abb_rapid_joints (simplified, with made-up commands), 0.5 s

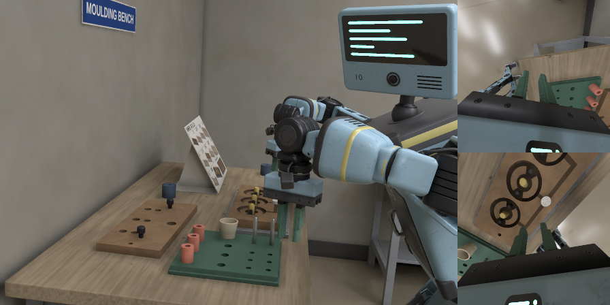R joints 137 55 -101 121 -82 91 -73, 439 -258 138, 6 -6 -100, -67 -74 1, 28. L joints 152 74 -113 112 -77 97 -78, 427 402 171, 0 0 -100, 91 -42 0, 21. Torso joints 406. Base. Camera 489 1351 519, 8 -98 -19, -99 -9 6
T_ROB_R: MoveAbsJ [137.2,55.2,-101.1,120.5,-81.8,90.9,-73.4], v10, fine, tool0;
T_ROB_R: g_MoveTo 27.7;
T_ROB_L: MoveAbsJ [152.2,73.6,-112.6,112.0,-76.7,97.1,-77.5], v10, fine, tool0;
T_ROB_L: g_MoveTo 21.5;
Set_torso [405.6];
Set_base [0.0,0.0,0.0];

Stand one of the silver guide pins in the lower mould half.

T_ROB_R: MoveAbsJ [135.1,34.9,-98.0,113.6,-78.1,88.1,-60.2], v300, fine, tool0;
T_ROB_L: MoveAbsJ [152.1,73.6,-112.7,112.0,-76.7,97.0,-77.6], v10, fine, tool0;
Set_torso [406.5];
Set_base [0.0,-0.1,0.0];
